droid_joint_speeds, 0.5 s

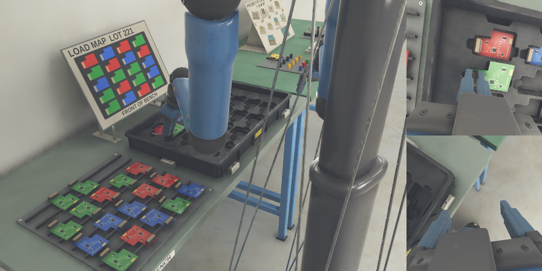R joints 51 -11 121 10 -86 -23, 341 -474 114, 39 -20 -90, -45 -89 0, 94. L joints -24 7 93 -14 -85 42, 524 73 67, 35 10 -93, 32 -95 2, 10. Torso joints 799. Base. Camera -479 665 729, 69 -51 -51, -62 -79 -4

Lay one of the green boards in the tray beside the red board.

[0.00, 0.00, 0.00, 0.00, 0.00, 0.00, 0.00, 0.00, 0.00, -0.04, 0.01, 0.03, 0.01, 1.00, 0.000, 0.000, 0.000, 0.000]
